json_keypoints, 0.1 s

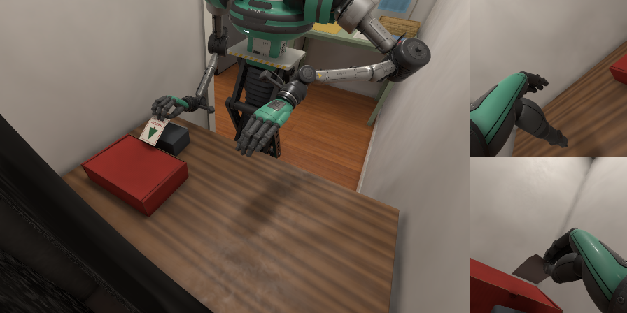R 432 -183 167, 95 1 -30, 30 -5 95, 0, tips 11 42 123, 20 51 123, 4 52 123, -12 70 122, -28 72 109. L 480 222 276, 43 -6 -90, -89 14 -43, 96, tips 15 12 123, 21 -106 124, 4 -106 126, -13 -107 122, -28 -104 102. Base. Camera 912 417 694, -62 -36 -70, -53 85 4
{"right": {"points": [317.5, -183.8, 203.6, 428.7, -182.6, 157.5, 434.8, -183.6, 176.5], "thumb": [11.0, 42.0, 122.8], "index": [19.9, 51.0, 122.8], "middle": [4.1, 52.4, 123.1], "ring": [-12.3, 70.0, 121.6], "little": [-27.9, 72.4, 109.1]}, "left": {"points": [429.0, 229.6, 384.6, 428.8, 230.0, 251.3, 532.0, 213.6, 301.6], "thumb": [14.8, 12.5, 122.8], "index": [21.5, -106.0, 123.8], "middle": [4.0, -106.2, 125.5], "ring": [-12.6, -107.0, 121.5], "little": [-27.8, -104.1, 101.8]}, "base": [0.0, 0.0, 0.000]}

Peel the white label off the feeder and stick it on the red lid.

{"right": {"points": [346.9, -176.0, 211.7, 456.5, -176.8, 161.8, 463.2, -178.3, 180.6], "thumb": [15.2, 68.2, 109.6], "index": [19.7, 39.8, 117.6], "middle": [4.8, 41.9, 117.9], "ring": [-12.2, 70.0, 121.6], "little": [-27.7, 72.4, 109.0]}, "left": {"points": [429.2, 229.7, 384.3, 428.9, 230.1, 251.0, 532.2, 213.7, 301.3], "thumb": [15.2, 11.9, 123.3], "index": [21.5, -106.6, 123.7], "middle": [4.0, -106.3, 125.5], "little": [-27.7, -103.7, 102.1]}, "base": [0.0, -0.1, 0.000]}
